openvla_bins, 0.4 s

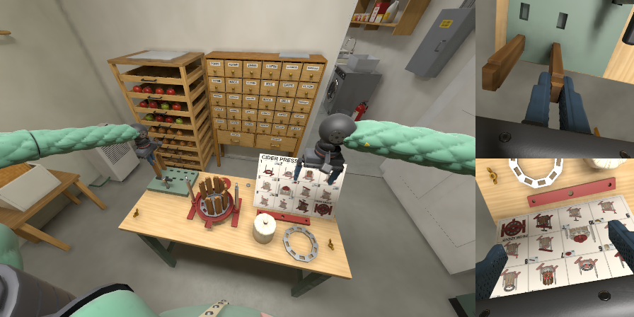R 275 75 581, 0 74 67, -99 -11 13, 110. L -502 21 937, 0 74 67, -19 66 -72, 11. Camera 798, 0 -74 -67

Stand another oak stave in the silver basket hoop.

128 128 128 128 128 128 255 128 114 116 128 128 128 0
